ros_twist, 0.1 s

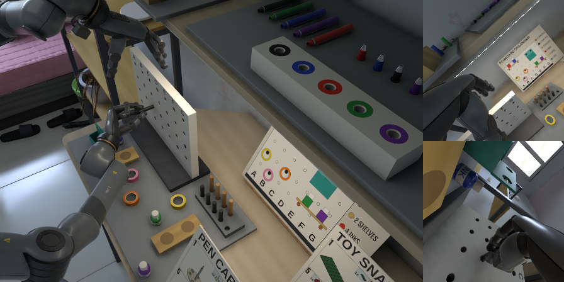R 657 141 143, 99 16 3, -16 97 17, 1, tips 17 37 123, 24 55 124, 6 55 125, -14 43 56. L 630 -38 432, 0 0 -100, -100 0 0, 96, tips 17 13 122, 29 -106 123, 6 -107 125, -18 -107 121. Camera 476 -727 921, 30 62 -73, 90 -44 0

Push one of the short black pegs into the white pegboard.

right_twist: {linear: {x: 0.026, y: 0.008, z: -0.001}, angular: {x: 0.00, y: 0.00, z: 0.00}}
right_gripper: {position: 0.000}
right_thumb: {thumb_x: 0.000, thumb_y: 0.000, thumb_z: 0.000}
right_index: {index_x: 0.000, index_y: 0.000, index_z: 0.000}
right_middle: {middle_x: 0.000, middle_y: 0.000, middle_z: 0.000}
right_ring: {ring_x: 0.000, ring_y: 0.000, ring_z: 0.000}
left_twist: {linear: {x: 0.000, y: 0.000, z: 0.000}, angular: {x: 0.00, y: 0.00, z: 0.00}}
left_gripper: {position: 0.096}
left_thumb: {thumb_x: 0.000, thumb_y: 0.000, thumb_z: 0.000}
left_index: {index_x: 0.000, index_y: 0.000, index_z: 0.000}
left_middle: {middle_x: 0.000, middle_y: 0.000, middle_z: 0.000}
left_ring: {ring_x: 0.000, ring_y: 0.000, ring_z: 0.000}
